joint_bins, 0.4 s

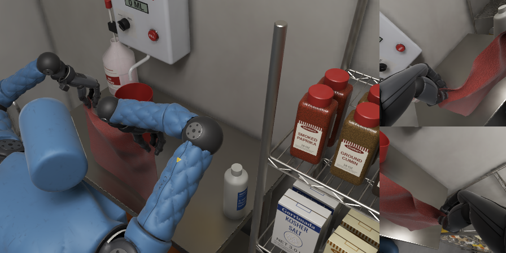R joints 129 5 -94 111 -83 98 -68, 357 13 1235, -10 -12 -99, 97 -23 -7, 0, tips 18 45 121, 25 58 124, 6 60 125, -13 55 122. L joints 66 72 -28 129 85 -98 37, 387 327 1238, -7 2 -100, -97 23 7, 0, tips 17 -40 123, 24 -54 125, 6 -53 125, -13 -48 121. Torso joints 452. Camera -200 -662 2116, 55 49 -68, 64 -77 -4

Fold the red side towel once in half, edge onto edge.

119 127 118 129 115 122 131 0 128 128 128 128 128 128 128 128 128 128 128 128 114 129 123 128 115 142 126 0 128 128 128 128 128 128 128 128 128 128 128 128 128
